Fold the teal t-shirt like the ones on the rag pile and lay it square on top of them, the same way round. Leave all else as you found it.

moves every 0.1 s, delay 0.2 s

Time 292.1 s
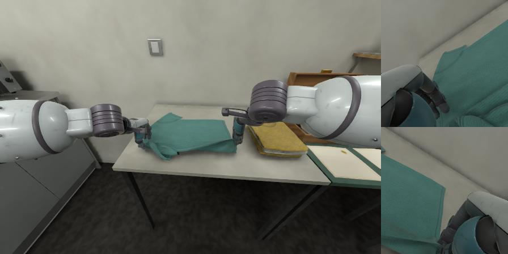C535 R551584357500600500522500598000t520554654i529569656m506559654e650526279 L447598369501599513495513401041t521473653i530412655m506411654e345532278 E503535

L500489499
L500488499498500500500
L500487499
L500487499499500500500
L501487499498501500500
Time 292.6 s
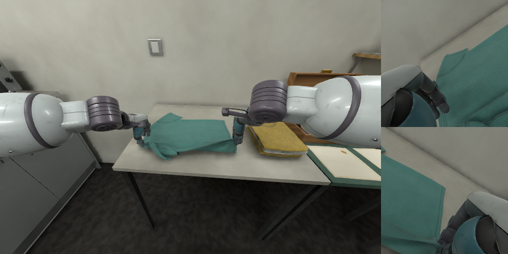C535 R551584358500600500522500598000t520554654i529569656m506559654e650526279 L447593369501599512495512401041t521473653i530412655m506411654e345531278 E503535

L501487498497502500500
L504486496497502500500e501491501
L506487494497502500500e502490502
L509487492496503501500
L510487491496503501500
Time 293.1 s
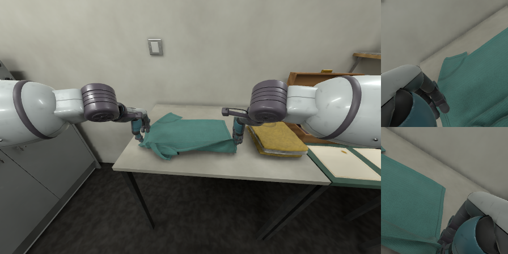C535 R551584357500600500522500598000t520554654i529569656m506559654e650526279 L448585367501600508493508401041t521473653i530412655m506411654e345527277 E503535

L511489490497503500500
L511490490497502500500
L510490491497502500500
L510491492497502500500
L506495494
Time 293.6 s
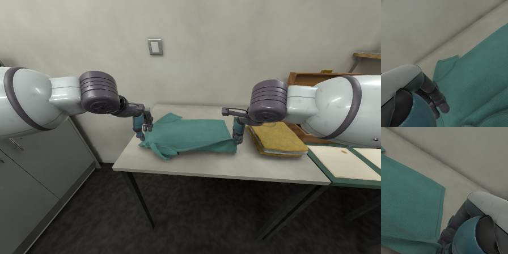C535 R551584357500600500522500598000t520554654i529569656m506559654e650526279 L453580363501600503489503401041t521473653i530412655m506411654e347524279 E503535

L503498497
hold
hold
hold
L505501496500502500500t500497500i500503500m500503500
L510503492500505500500t500495500i500505500m500505500
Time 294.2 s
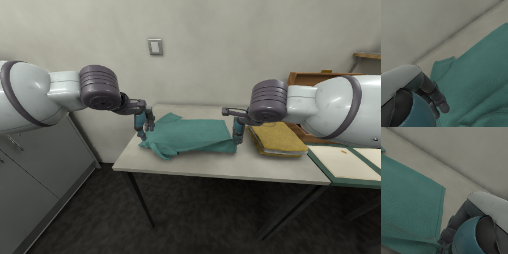C535 R551584357500600500522500598000t520554654i529569656m506559654e650526279 L456577360501600500487500401041t521473653i530412655m506411654e348523281 E503535

L514504488500506501500t500495500i500505500m500505500
L515505487500507501500t500496500i500505500m500505500e501497504
L515505487500508500500t500499500i500501500m500501500
L515506487500508500500t500493498i500505499m500502499
L514507487500508500500t500499500i500501500m500501500
